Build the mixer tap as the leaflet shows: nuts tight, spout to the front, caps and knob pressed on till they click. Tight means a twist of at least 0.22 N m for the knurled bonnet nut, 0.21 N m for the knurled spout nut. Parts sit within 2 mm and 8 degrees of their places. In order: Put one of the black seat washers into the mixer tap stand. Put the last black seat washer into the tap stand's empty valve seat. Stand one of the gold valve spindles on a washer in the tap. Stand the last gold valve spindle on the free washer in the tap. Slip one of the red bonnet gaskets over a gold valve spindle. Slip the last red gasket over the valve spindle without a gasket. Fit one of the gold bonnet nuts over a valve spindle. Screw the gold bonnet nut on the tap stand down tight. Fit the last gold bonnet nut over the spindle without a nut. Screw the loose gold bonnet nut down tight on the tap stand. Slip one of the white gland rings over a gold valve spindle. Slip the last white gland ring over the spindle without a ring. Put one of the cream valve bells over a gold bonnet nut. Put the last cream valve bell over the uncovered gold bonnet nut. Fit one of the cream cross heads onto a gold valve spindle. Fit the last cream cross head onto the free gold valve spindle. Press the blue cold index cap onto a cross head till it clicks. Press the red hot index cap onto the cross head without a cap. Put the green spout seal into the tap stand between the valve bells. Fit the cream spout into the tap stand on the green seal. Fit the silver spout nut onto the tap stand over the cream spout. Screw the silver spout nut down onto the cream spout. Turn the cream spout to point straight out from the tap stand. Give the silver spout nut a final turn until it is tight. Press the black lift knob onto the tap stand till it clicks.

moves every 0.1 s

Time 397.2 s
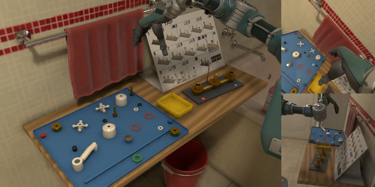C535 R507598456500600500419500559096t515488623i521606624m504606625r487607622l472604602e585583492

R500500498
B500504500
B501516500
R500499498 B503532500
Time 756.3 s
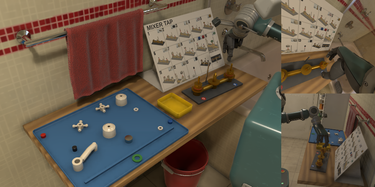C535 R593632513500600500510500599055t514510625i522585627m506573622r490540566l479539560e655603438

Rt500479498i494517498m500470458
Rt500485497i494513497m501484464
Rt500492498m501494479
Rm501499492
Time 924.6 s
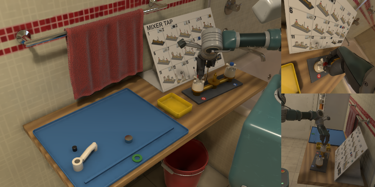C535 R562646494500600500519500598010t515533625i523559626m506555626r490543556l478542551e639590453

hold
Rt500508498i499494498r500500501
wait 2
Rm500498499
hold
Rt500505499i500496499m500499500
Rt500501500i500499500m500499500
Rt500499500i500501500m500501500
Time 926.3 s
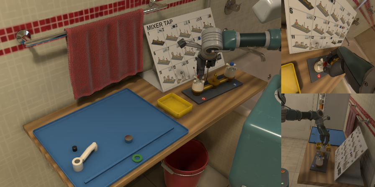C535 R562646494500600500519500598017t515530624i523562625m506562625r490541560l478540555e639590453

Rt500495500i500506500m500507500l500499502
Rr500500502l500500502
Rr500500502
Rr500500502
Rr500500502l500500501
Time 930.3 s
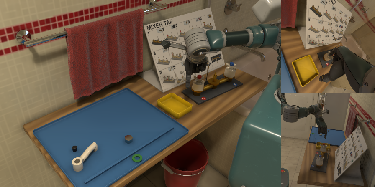C535 R546639473500600500529500596053t515500625i515594625m506543574r490540566l479539559e622590462

R476505465500507500500t500503500i500496500
R477507464499508500500t500502499i500495497
R477509462499508500500t500504494
R477510462500508500500t500505495i500496496
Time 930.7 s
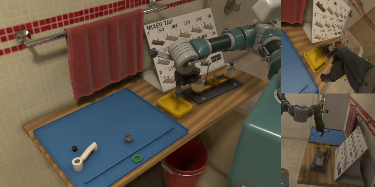C535 R536642458500600500540500592045t515506621i515588623m506543574r490540566l479539559e604591467

R477510464500508500500t500505501i500495501m500500499r500500499l500500499e449466502
R478510465500508500500t500499501i500497495m500500501l500500501e448466498
R478509465500508500500t500503494i500497492m500500501l500500501e448473494
R477511465499508500500t500503496i500501500m500500501l500500501e448483491
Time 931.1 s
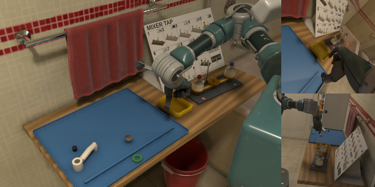C535 R527647444500600501550499587039t516509619i515583616m506543575r490540566l479539560e582580466

R476510466499508500500t500500497i500503501e448482487
R476510466499508500500t500502494i500498495e448482483
R477510465500508500500t500501499i500496497m500500499l500500499e450482479
R477510465500508500500t500499499i500500499e452484476
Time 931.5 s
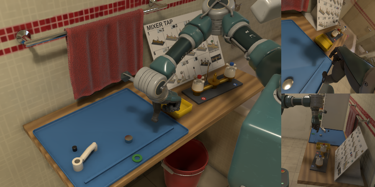C535 R518652431500600501560499580036t515511615i515582616m506543574r490540566l479539560e560572460

R477510466500508500500t500504493i500497494e457494477
R477510466499508500500t500502498i500498498e461504479
R478512466499508500500t500500499i500501499m500500501r500500501
R478513467500508500500t501503496i501497496
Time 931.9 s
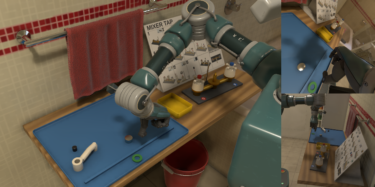C535 R509655419500600500567500574034t515513613i515581614m506543574r490540566l479539559e543572450

R479516467500507500500t500502498i501497498m500501500r500501500
R479519468500506501500t499499499i500500499r500501500
R481520472499505501500t500500499i500501499
R486520480t500501500i500498498
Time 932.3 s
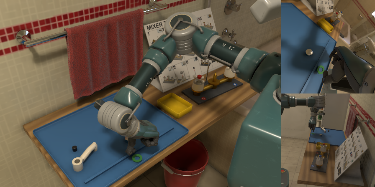C535 R500664406500600500574500567032t516514610i516579610m506544574r490541566l479539559e531580441

R492519488500502500500t500500499i500500499m500499500r500499500
R497515494
R499510497t500502500i500498500r500500499
Rt500502497i500498497r499500500
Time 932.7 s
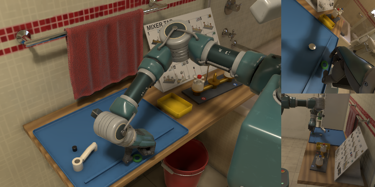C535 R498669404500600500575499566030t516515609i516578610m506543574r490540566l479539559e528585438

R500501499t500501500i500499499r499500500
Rt500499499i500501499r500500501
Rt500501499i500500499
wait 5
R500501499
R500503499
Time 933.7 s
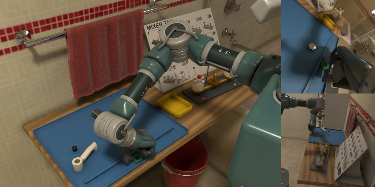C535 R498670404500600500575500566028t516517607i516577607m506543574r490540566l479539559e528585438

R500505499
R499507498
R499509498
R500509498
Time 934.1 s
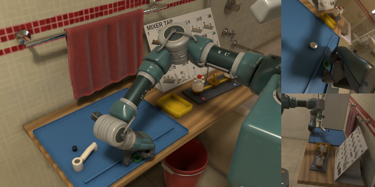C535 R498672404500600500575500566028t516517607i516577607m506543574r490540566l479539559e527587437

R501507499
R501504498
hold
hold
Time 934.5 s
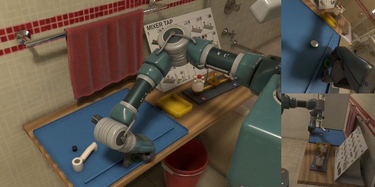C535 R498674403500600500575500566027t516518607i516577607m506543574r490540566l479539559e527588437

Rt500499500
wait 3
R500501499
hold
hold
Rt501504500i500495501
Rt501505500
hold
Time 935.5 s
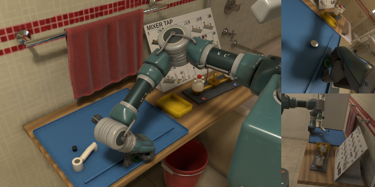C535 R498674404500600500575500566023t516520607i516574607m506543574r490540566l479539559e527588437

R500501499i501495500
Rt500502500i500495500
hold
Rt500502500i500496501
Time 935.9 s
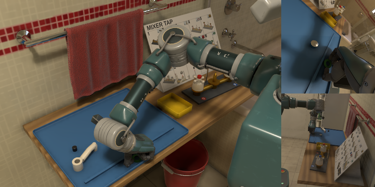C535 R498675404500600500575500566018t516523606i517568607m506543574r490540566l479539559e527588437

Rt501503500i500498501
Rt500499500i500499500
Rt500502499i500498499m500500499r500500498l500500499
Rt500503499i501497499m500500497r500500497l501500497
R500499499t500504499i500496499
R500495499m500500497r500500497
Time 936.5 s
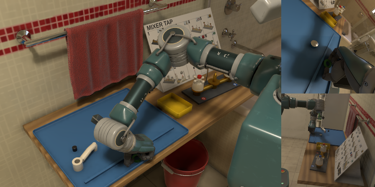C535 R498674404500600500575500566016t517524607i517568607m506543571r490540564l479539557e527588437

R500491499i501496499m500500497r500500497l500500498
R500489499m500500497l500500498
R500490499m500500497r500500497l500501498
R501491499
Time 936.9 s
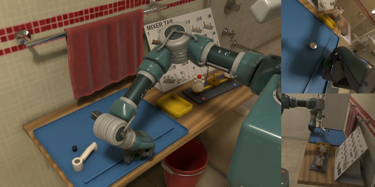C535 R498670404500600500575500566016t517525607i518568608m506543567r490540560l479540554e527586438

R501491499i500495498m500500497r500501498l500501498
R501490499
R500492498
R500495498m500501499r500501498l500501499
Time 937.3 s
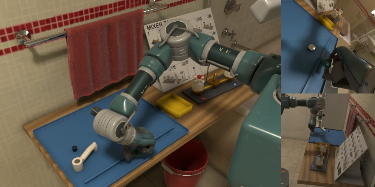C535 R498667403500600500575500566016t517525607i517568608m506543565r490541559l479540553e528584438

hold
hold
hold
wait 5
R502497501
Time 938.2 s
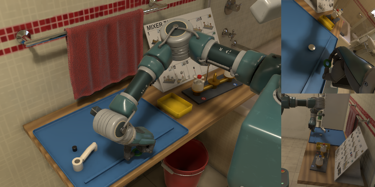C535 R498667403500600500575500566016t517525607i517568608m506544564r490542557l478541552e528583438

R503492503
R505485507
R507480510
R511473513e515475511
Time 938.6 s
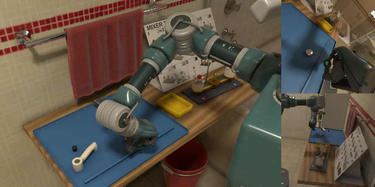C535 R500661407500600500575500566016t517525607i517568608m506544564r490542557l478541552e531580441

R514470516500499500500e518464509
R519473521e524466513
R524481526500499500500e530478519
R527487531500498500500
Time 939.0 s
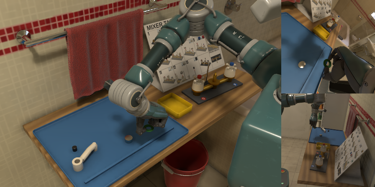C535 R509651417500600500574500567016t517525607i517568608m506544564r490542557l478541552e541568447

R529491532500497499500
R530492532500497499500
R530493532501497500500
R530492533501498500500
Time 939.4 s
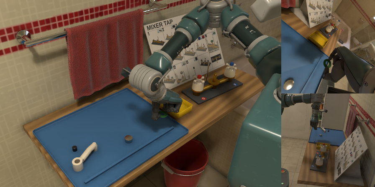C535 R521648431499600500571501571016t517525607i517568608m506544564r490542557l478541552e557565456

R530492534501498499500
R529492534500497499500e549496513
R529492534500497500500e550498511
R529492534501497500500e552501509
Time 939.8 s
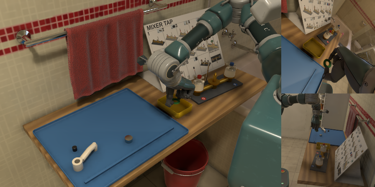C535 R533645445500600499568501573016t517525607i517568608m506544564r490542557l478541552e577563462

R530492533501498500500e553509508
R530493533501498500500
R529492533501497500500
R529493534501497499500
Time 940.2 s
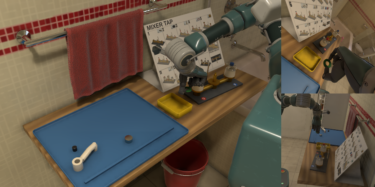C535 R545642459500600500565501576016t517525607i517568608m506544564r490542557l478541552e599567464

R529493534501497499500
R529494534501498500500
R529495533501497500500
R528496532501497500500e544530490
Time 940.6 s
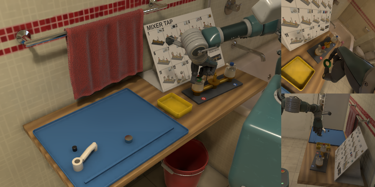C535 R557640474500600500562500578016t517525607i517568608m506544564r490542557l478541552e619575462

R527497532501497500500e540533488
R527499533501497500500
R527498535501497500500
R527499535501497500500
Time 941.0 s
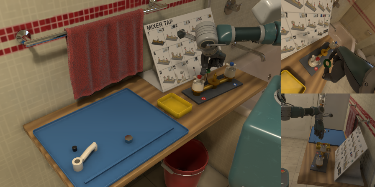C535 R568639488500600500559500581016t517525607i517568608m506544564r490542557l478541552e634587457

R527501534500497500500
R527502534501496500500e521514486
R527504534501497500500
R524511530501498500500
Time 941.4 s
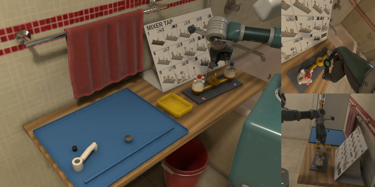C535 R579641502500600499555501583016t517525607i517568608m506544564r490542557l478541552e642593451

R519519524
R511523515
R505523506
R501517501
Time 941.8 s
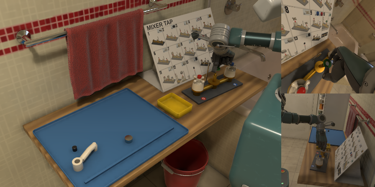C535 R583650508500600499555500584016t517525607i517568608m506544564r490542557l478541552e644594450

R500511499
R500508499
R499506498
R499505498
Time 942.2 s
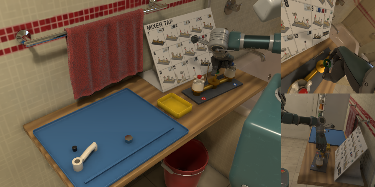C535 R583653508500600500555500584016t517525607i517568608m506544564r490542557l478541552e644594450

R500505498
R501505499
R501504499
R501503499
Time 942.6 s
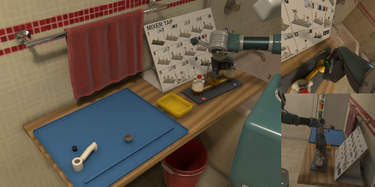C535 R583656508500600500555500584016t517525607i517568608m506544564r490542557l478541552e643594450

R501502498
hold
hold
R500499499
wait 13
R501500498
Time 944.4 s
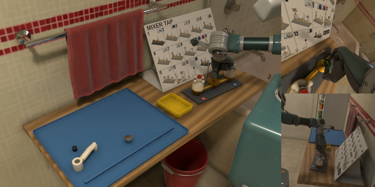C535 R583656508500600500555500584016t517525607i517568608m506544564r490542557l478541552e643594450

R501501498
R500502499
R500502499
R500503499
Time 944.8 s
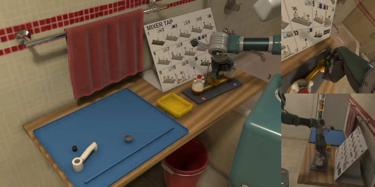C535 R583657508500600500555500584016t517525607i517568608m506544564r490542557l478541552e643594450

R500504498
R500505499
R500504499
R500502499
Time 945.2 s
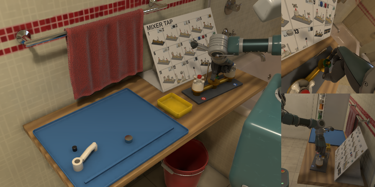C535 R583659508500600500555500584016t517525607i517568608m506544564r490542557l478541552e643594450

hold
Rt499502499i501495498r499501500
hold
hold
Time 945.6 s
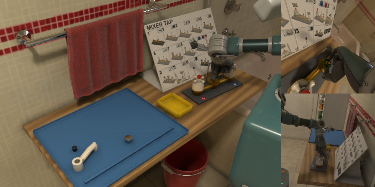C535 R583659508500600500555500584016t516525607i517568608m506544564r490542557l478541552e643594450

hold
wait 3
R501501499501500501500
R501502499502500502500
R501504498502500503500
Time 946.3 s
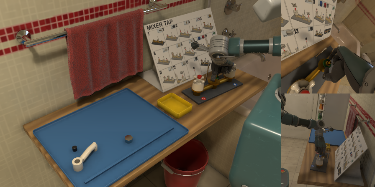C535 R583660508498600502555500584016t516524607i517567608m506544564r490542557l478541552e644594450

R500506498503500504500
R500506498503500504500e506499497
R501505498502500503500e504497497
R500505498501500502500
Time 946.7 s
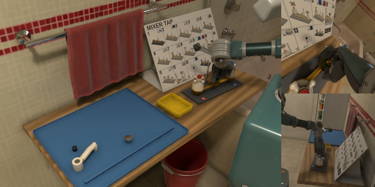C535 R583662508493600504555500584016t516524607i517567608m506544564r490542557l478541552e645594449

R500505499
R500505499
R500503499
R500501499
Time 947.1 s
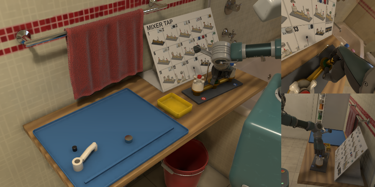C535 R583664508493600505555500584016t516524607i517567608m506544564r490542557l478541552e645594449

hold
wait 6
R500501498
R501502498
hold
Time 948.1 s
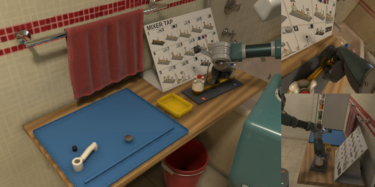C535 R583665508493600505555500584016t516524607i517567607m506544564r490542557l478541552e645594449

hold
Rt500501499i500498499
Rt500501500i500499500
Rt500499500i500501500
Rt500498500i500502500
Rt500497500i500503500
R500500499t499496500i499503500
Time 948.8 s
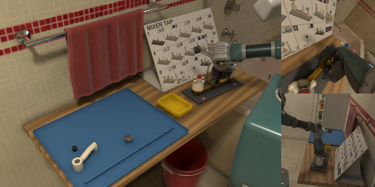C535 R583665508493600505555500584019t517523606i517570607m506544564r490542557l478541552e645594449

Rt498493501i499506500m500499504r500499502l500499502
Rt498494500m500500506r500498504l500500503
Rt499495500m500500506r501498504l500499503
Rt501496500m500500506r501498504l501498503
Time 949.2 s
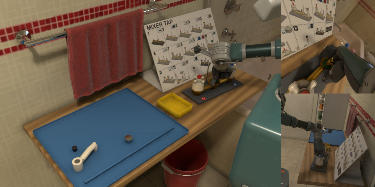C535 R583665508493600505555500584027t515518607i516575607m506544570r490540561l478540555e645594449

Rt501497500r500499503l501498503
Rt501498500l501499503
Rt501499500m500500501r500500502
Rl500500502
Rt502499500r500500502
R500499499r500501501
R500497498t502500499
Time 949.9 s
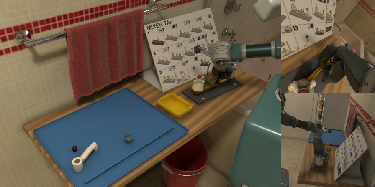C535 R583665508493600505555500584028t517516607i516575607m506543574r490540566l479539559e645594449

R500493498
R501488498t499502499
R501484498t499501500
R502480497t499501500
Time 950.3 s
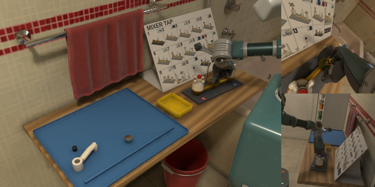C535 R584661508493600505555500584026t517518606i516575607m506543574r490540566l479539559e646594448

R502477497
R502475498
R501476499
R500478499
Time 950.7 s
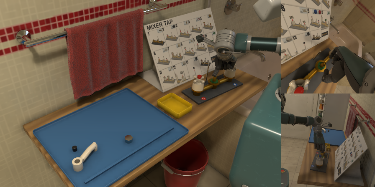C535 R584651507493600505555500584026t516518606i516575607m506543574r490540566l479539559e648595446

R499483498
R499488499
R500493499
hold
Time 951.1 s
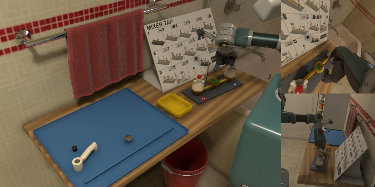C535 R584646507493600505555500584026t516518606i516575607m506543574r490540566l479539559e648595446

hold
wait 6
Rt500500501i500501502m500500501
Rt501496508i500506510m500501510
Rt503487515i501517517m499512533
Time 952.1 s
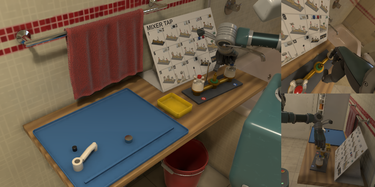C535 R584646507493600505555500584030t517516611i516580614m506543580r490540566l479539559e649595446

Rt499477516i503525514m499533546
Rt497475509i505519507m500554538
Rt497482502i505511501m501549519
Ri505504499m501532504
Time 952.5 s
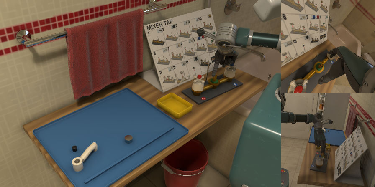C535 R584646507493600505555500584096t515489623i521604625m506598626r490540566l479539559e648595446

Rm501514499
Rm501505499
R499497498t500501500i501503499m500501500
R499494497t500501500
